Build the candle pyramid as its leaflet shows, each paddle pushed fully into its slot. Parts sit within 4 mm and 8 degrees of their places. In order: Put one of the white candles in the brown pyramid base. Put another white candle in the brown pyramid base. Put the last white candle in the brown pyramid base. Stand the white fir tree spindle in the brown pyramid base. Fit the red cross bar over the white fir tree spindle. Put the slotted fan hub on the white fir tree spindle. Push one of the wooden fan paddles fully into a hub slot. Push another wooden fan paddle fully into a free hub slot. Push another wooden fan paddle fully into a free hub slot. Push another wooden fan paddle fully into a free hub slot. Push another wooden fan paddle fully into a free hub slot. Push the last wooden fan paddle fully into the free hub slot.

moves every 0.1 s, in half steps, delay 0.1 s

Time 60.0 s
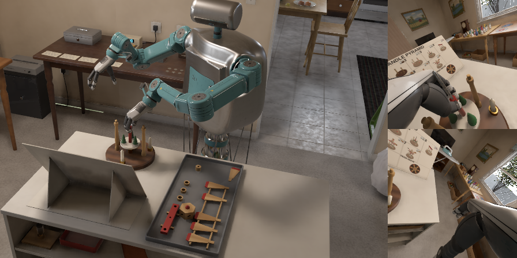C532 R404733714500600500417500444096t515488623i521606624m504606625e441727784 L443753651472595514555504583006t516465624i521444624m504444625e517699610

L500522500
L500518500
L500512500
L500504500
hold
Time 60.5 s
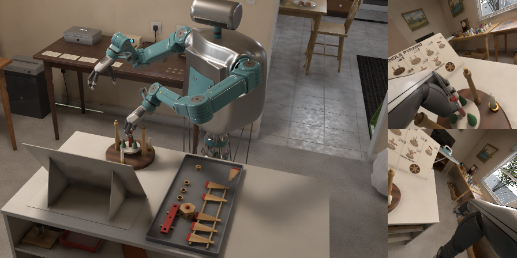C532 R404733714500600500417500444096t515488623i521606624m504606625e441727784 L443758651473595513555504583006t516465624i521444624m504443625e516702611

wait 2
Lt499495499i500502500m500503499
Lt500501500i500501500m500501500
Li500499500m500499500
Lt500501500i500498500m500498500
Lt500501500i500497500m500497500
Lt500502500i500497500m500497500
Lt500509500i500491500m500490500
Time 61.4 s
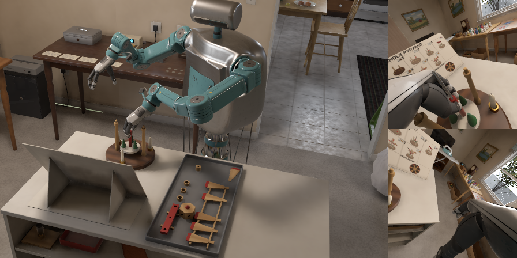C532 R404733714500600500417500444096t515488623i521606624m504606625e441727784 L443758651473595513555505583011t516467624i521442625m503441625e517702611

Lt500514500i500485500m500485500
Lt500513500i500485500m501486500
hold
hold
Lm500499500
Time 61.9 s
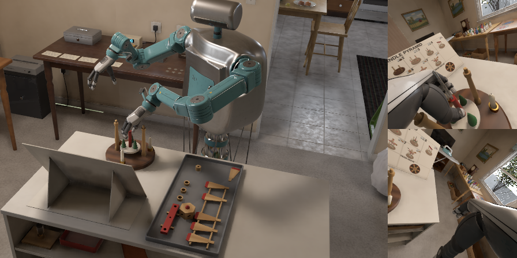C532 R404733714500600500417500444096t515488623i521606624m504606625e441727784 L443758651473595513555505583041t515481624i521426625m504425625e517702611

hold
hold
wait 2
L504488498e502486495
L511466495e505474488
L516444492e511466481
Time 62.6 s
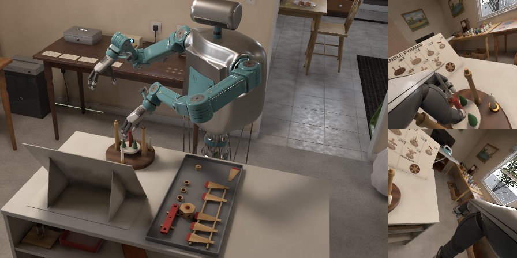C532 R404733714500600500417500444096t515488623i521606624m504606625e441727784 L443756651472595513555505583044t515483624i521424625m504424625e517701611

L520432490e514462479
L525430478501508497500e532458466
L529432456499524494500e556452451
L534446431498536492500e585458438
L538466413497540490500e603470438
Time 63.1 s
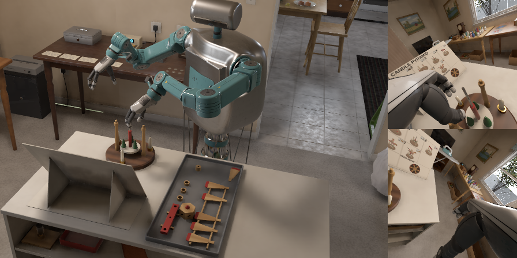C532 R404733715500600500417500444096t515488623i521606624m504606625e441727784 L450739644476596515564504577044t515483624i521424625m504424625e524691603

L542490402497540490500e611484445
L543508399498538492500e609494458
L543520399496534493500
L541526400495532494500
L542534402495530494500
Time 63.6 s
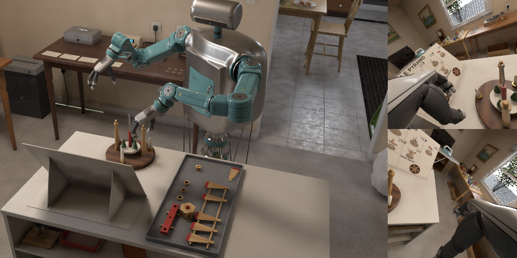C532 R404733714500600500417500444096t515488623i521606624m504606625e441727784 L461739619489598518586500551044t515483624i521424625m504424625e551687590

L541536405494530496500
L541538405494530496500
L541540405494530496500
L542542407492528497500e536506500
L543544408492528497500e530508501
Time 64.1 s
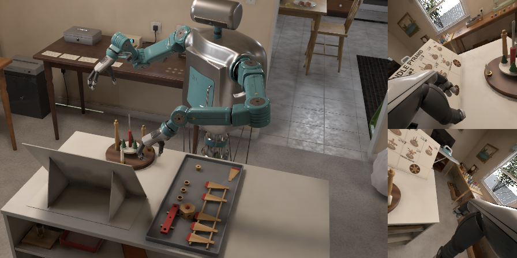C532 R404733714500600500417500444096t515488623i521606624m504606625e441727784 L472749594497599515596499527044t515483624i521424625m504424625e568689588

L543544408492530497500e516514501
L543544408491530500500
L543542408491530500500
L543542408491530500500
L541542409489532501500
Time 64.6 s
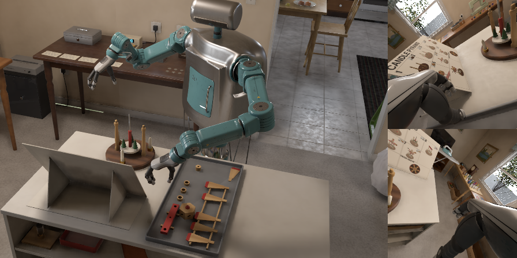C532 R404732714500600500417500444096t515488623i521606624m504606625e441727784 L484760570501600508600499501044t515483624i521424625m504424625e572694589

L541544409487534502500
L538538417490530503500
L530528435492524502500
L518518457494514501500
L508508480496506500500
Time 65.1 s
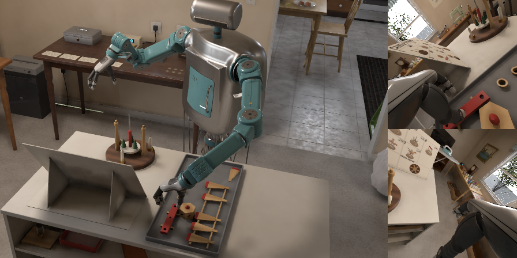C532 R404733714500600500417500444096t515488623i521606624m504606625e441727784 L493770549500600501597500477044t515483624i521424625m504424625e563702590

hold
L501500497
hold
hold
L500500500
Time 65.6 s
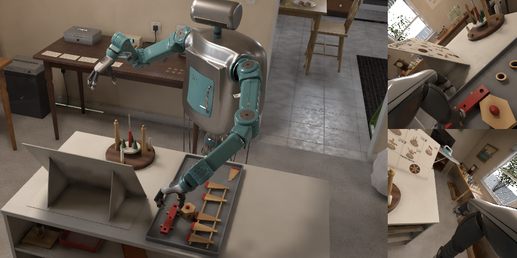C532 R404733714500600500417500444096t515488623i521606624m504606625e441727784 L494770548500600500597500475044t515483624i521424625m504424625e560703591

hold
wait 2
L500520500501502502500
L500538500
L498546501
L497544499
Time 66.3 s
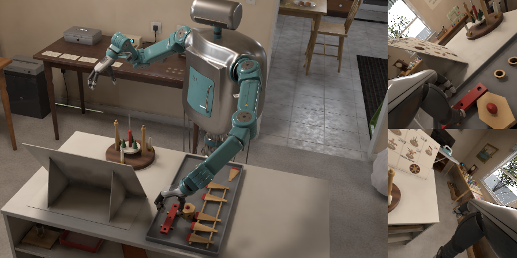C532 R404733714500600500417500444096t515488623i521606624m504606625e441727784 L494775548499600500597501475044t515483624i521424625m504424625e558706591

L498538501
L500532500
L500520500
hold
hold
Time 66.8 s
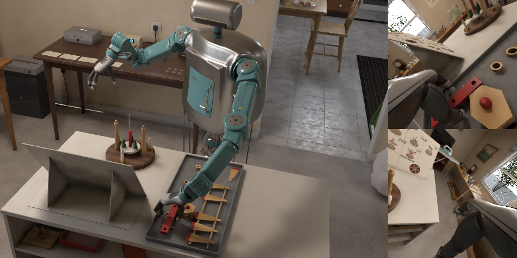C532 R404733714500600500417500444096t515488623i521606624m504606625e441727784 L494783548499600500597501474044t515483624i521424625m504424625e551711594

hold
Lt500497500i500502500m500502500
Lt500495500i500504500m500505500
Lt500495500
Lt500496500i500503501m500505500
Lt500496500i500503501m500505500
Lt500496500i500504500m500505500
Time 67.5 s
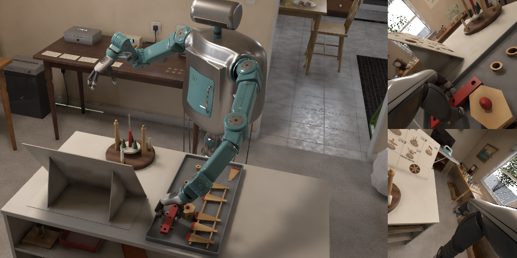C532 R404733714500600500417500444096t515488623i521606624m504606625e441727784 L494783548500600500597500475034t516478624i521428625m504429625e552711594

Lt499496500i500506500m500505500
Lt499496500i500506500m500505500
Lt500496500i500505500m500505500
Lt500501500i500506500m500499500
Lt500497499i500502499m500501499
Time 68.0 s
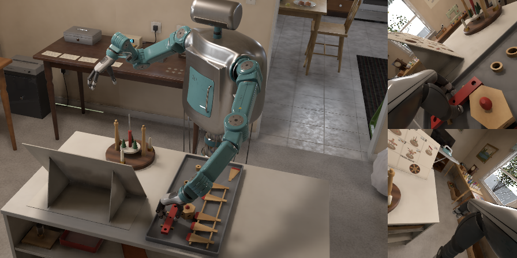C532 R404733714500600500417500444096t515488623i521606624m504606625e441727784 L494783548499600500597501475024t515474625i521435626m504435626e552711594

Lt501491498i500505499m500502499
Lt501485496i500507497m500504498
Lm500504499
Li499508498m500505499
Lt501487497i499509498
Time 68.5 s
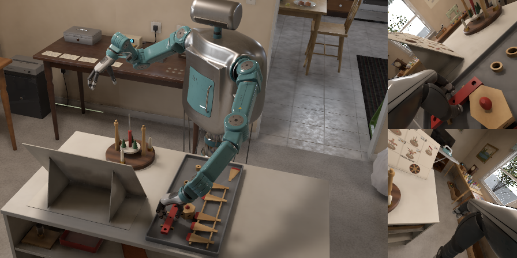C532 R404733714500600500417500444096t515488623i521606624m504606625e441727784 L494783548500600500597500475021t515472624i522436625m504436625e552711594

L500498500
L500494500m500505498
L500488500
L500476500
L502466499e525474487
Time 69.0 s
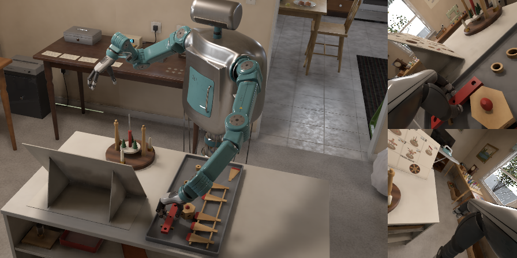C532 R404733714500600500417500444096t515488623i521606624m504606625e441727784 L494782548500600500597500475021t515472624i521436626m504436625e553710594

L500462500
L500464500
L500476500
L500486500
hold
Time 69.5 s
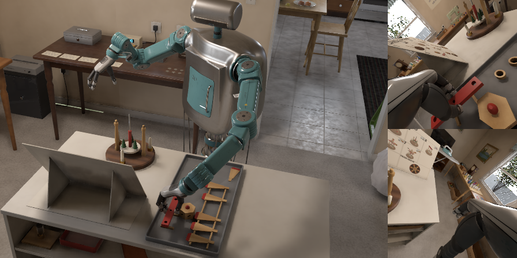C532 R404733714500600500417500444096t515488623i521606624m504606625e441727784 L494774548500600500597500474021t515473624i521436626m504436625e558705591

hold
hold
L495486521500510500500
L490470546500520500500
L484456569500530500500
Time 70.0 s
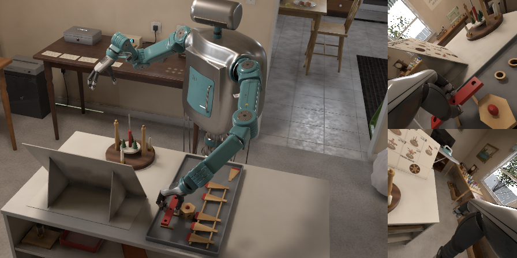C532 R404733714500600500417500444096t515488623i521606624m504606625e441727784 L493772549500600500596501472021t515473624i521437626m504436625e560704591

L479448583500536500500
L471446589500538500500e512472494
L467446589500538500500e500472496
L463448591500538500500e487476497
L462448587501538502500
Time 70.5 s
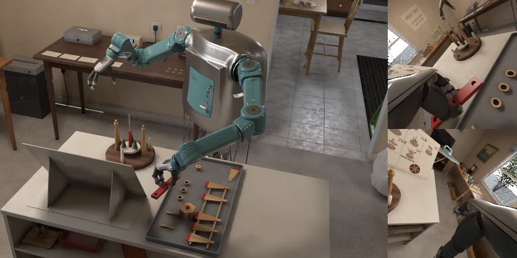C532 R404733714500600500417500444096t515488623i521606624m504606625e441727784 L487759570499600499583500444021t515473624i521437626m504436625e565697589

L459448586501538502500
L457450587500536500500
L454452589500536500500
L453452587502536499500e446482510
L453452587502536499500e437478512
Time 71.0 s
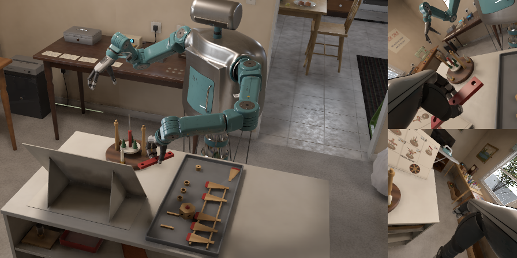C532 R404733714500600500417500444096t515488623i521606624m504606625e441727784 L476746593498600499560500420021t515473624i521437626m504436625e557693589

L453454587500536500500e432480517
L453456587501538502500e426484522
L450456586503538501500e423484530
L451458588502538499500e416482538
L450462591500538500500e416482546
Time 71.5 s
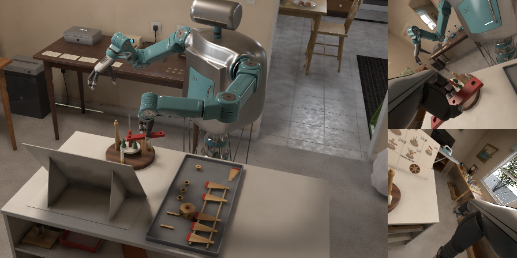C532 R404733714500600500417500444096t515488623i521606624m504606625e441727784 L463734615498600500530501405021t515473624i521437626m504436625e538689594

L450468591500540500500e412484556
L451474593502542499500e407486568
L452484594502544499500e409490581
L453496592500542500500e416494590
L462506576500536500500
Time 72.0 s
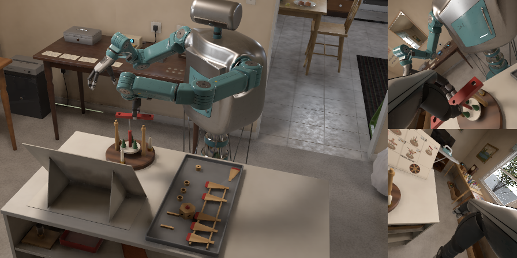C532 R404733714500600500417500444096t515488623i521606624m504606625e440727784 L450727639499600502493502400021t515473624i521437626m504436625e515685610

L476512555500526500500
L488510529500514500500
L494504510
hold
hold
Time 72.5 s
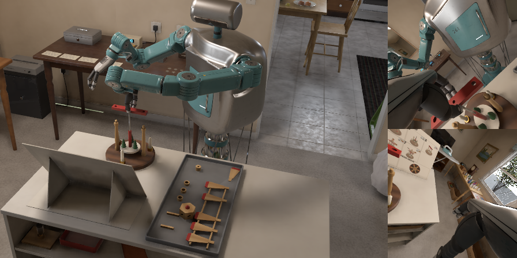C532 R404733714500600500417500444096t515488623i521606624m504606625e441727784 L444728652500600502473502404021t515473624i521437626m504436625e504685625

hold
Lt500487497
hold
hold
hold
L499508498
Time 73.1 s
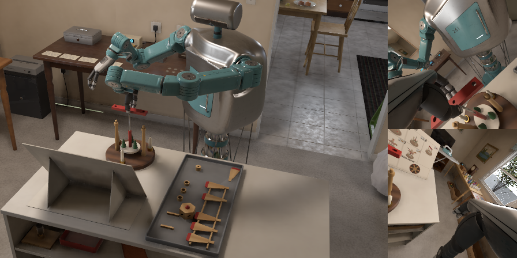C532 R404733714500600500417500444096t515488623i521606624m504606625e441727784 L444728652500600502473502404021t514473624i521437626m504436625e504685625

L498516496
L498518496
L499516498
L499516498
L500518500
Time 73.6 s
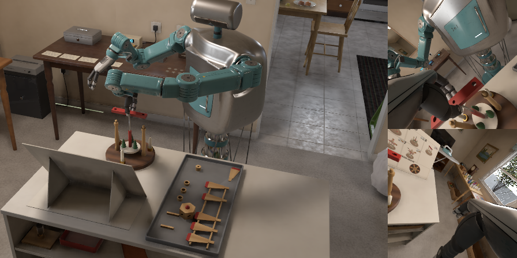C532 R404733714500600500417500444096t515488623i521606624m504606625e441727784 L444732651500600502473502404021t514473624i521437626m504436625e503687625

L500528500
L500538500
L499538498
L499534498
L500526500
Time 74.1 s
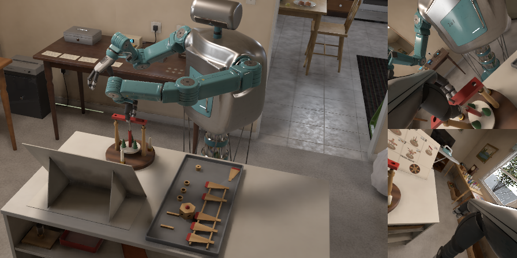C532 R404733714500600500417500444096t515488623i521606624m504606625e441727784 L444740651500600502473502404021t514473624i521437626m504436625e503691625

L501522502
L500520500
L499518498
L500512500
hold
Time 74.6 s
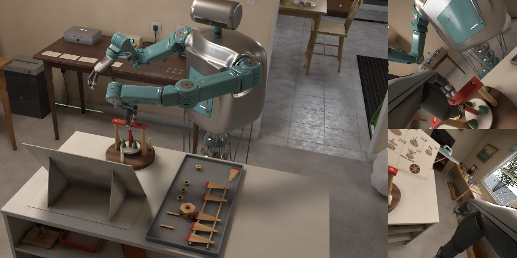C532 R404733714500600500417500444096t515488623i521606624m504606625e441727784 L444746651500600502473502404021t515473624i521437626m504436625e503694626

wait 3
Lt500493499i500504499m500502499
Lt500499500i500501500m500501500
Lt500501500i500499500m500499500
Lt500501500i500498500m500498500
Lt500502500i500498500m500497500
Lt500502500i500497500m500497500
Lt500508500i500491500m500492500
Lt501512500i500486500m500487500
Lt501516500i500483500m500483500
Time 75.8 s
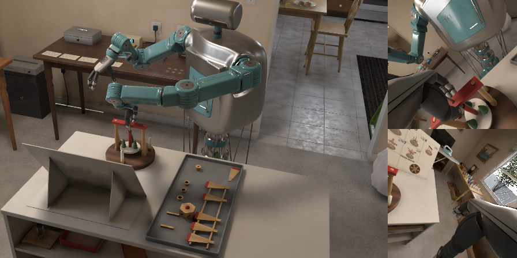C532 R404733714500600500417500444096t515488623i521606624m504606625e441727784 L444746651500600502473502404031t514477625i521431626m504431625e503695626

Lt501516499i500483499m500483500
Lt500510500
hold
Lt500502500
hold
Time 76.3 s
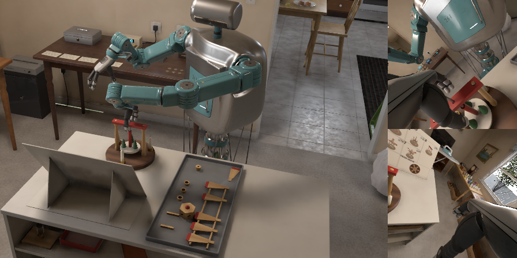C532 R404733714500600500417500444096t515488623i521606624m504606625e441727784 L444746651500600502473502404072t515496625i521410625m504410625e503695626

L500486500
L500462500e499472494
L500438500
L500426500
L503428496499490498500
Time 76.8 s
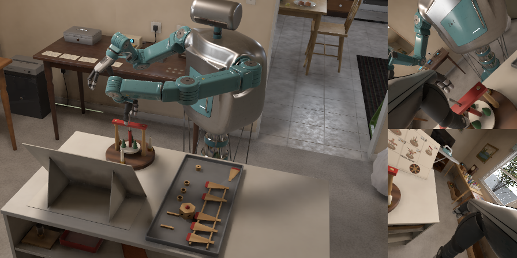C532 R404733714500600500417500444096t515488623i521606624m504606625e441727784 L444737651500600502473501404072t515497624i521409625m504410625e503690625

L505438493499472498500
L510454484498454501500
L516472474498442501500
L522486464500436500500e573488420
L527496457500434500500
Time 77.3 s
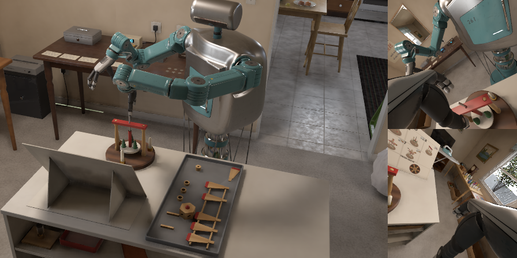C532 R404733714500600500417500444096t515488623i521606624m504606625e441727784 L446725647499600500508500400072t515497624i521409625m504410625e512684613

L531504450500434500500
L532510445500434500500
L535516441500436500500
L539522440498436501500e588488457
L540526437498434501500e587488464
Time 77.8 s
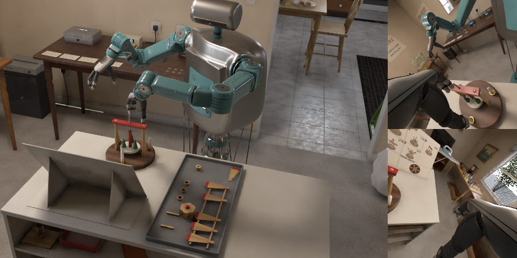C532 R404733714500600500417500444096t515488623i521606624m504606625e441728784 L455727633500600498563499422072t515497624i521409625m504410625e534682597

L540528434500434500500e580492472
L542532433500434500500e577494479
L543532431500434500500
L545534430499436498500
L545536430499436498500
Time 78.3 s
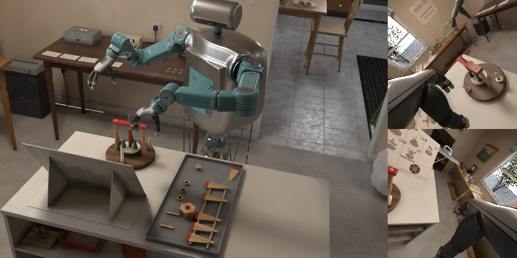C532 R404733714500600500417500444096t515488623i521606624m504606625e441727784 L466735616501600498596499471072t515497624i521409625m504410625e556680590

L543538431499434498500
L543540431498434501500
L543538431498434501500
L546538432500434500500
L546538432500434500500e525512501
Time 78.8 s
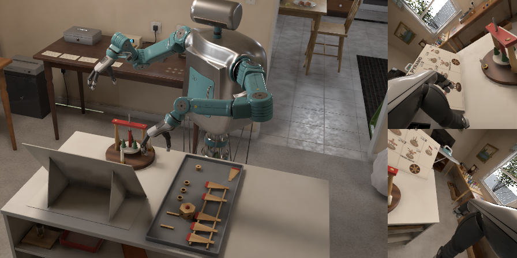C532 R404733714500600500417500444096t515488623i521606624m504606625e441727784 L478745598502600498596498529072t515497624i521409625m504410625e569684588

L545540434499434498500e516512501
L543538435498434501500e512512501
L544538437498434501500
L546538436500434500500
L544538437500434500500
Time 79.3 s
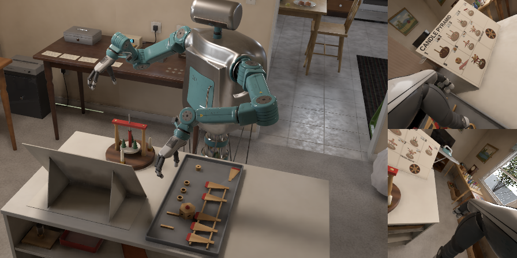C532 R404733714500600500417500444096t515488623i521606624m504606625e441727784 L490755580503600499563499578072t515497624i521409625m504410625e574687588

L545536439498434501500
L547536442498436501500
L547536442498436501500
L546536445499434503500e487510500
L541530449497440504500e479506499
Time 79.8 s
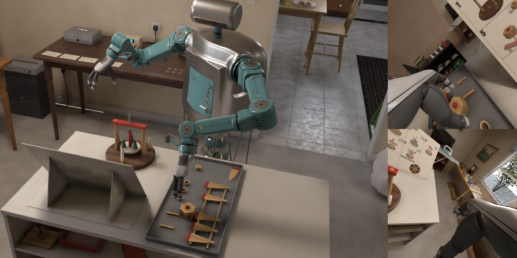C532 R404733714500600500417500444096t515488623i521606624m504606625e441727784 L502764565502600501508499600072t515497624i521409625m504410625e573692589

L535524459496452502500e487508500
L525516474498468501500
L512508489500484500500
L503502496
hold
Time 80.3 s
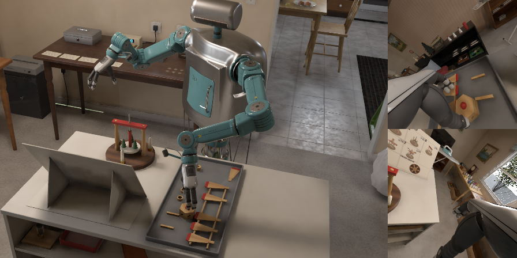C532 R404733714500600500417500444096t515488623i521606624m504606625e441727784 L509769557500600500476500597072t515497624i521409625m504410625e571693589

hold
hold
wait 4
L501520502500498500500
L501540502
L501548502
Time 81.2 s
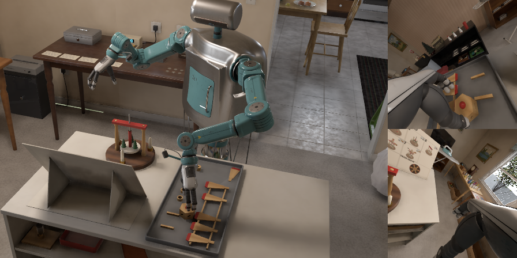C532 R404733714500600500417500444096t515488623i521606624m504606625e441727784 L509772557500600500476500597072t515497624i521409625m504410625e570694589

L501544502
L501540502
L501532502
L500520500
hold
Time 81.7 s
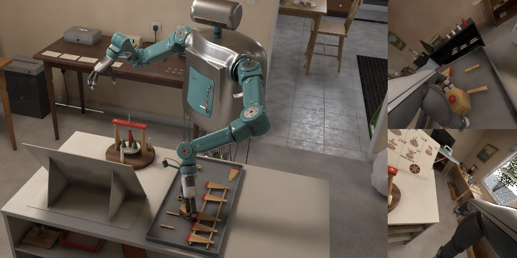C532 R404733714500600500417500444096t515488623i521606624m504606625e441727784 L509782558500600500476500597072t515497624i521409625m504410625e567699589

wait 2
Lt500495500i500507500m500505500
hold
Lt500495500i500506500m500505500
Lt500496500i500506500m500505500
Lt500496500i500506500m500505500
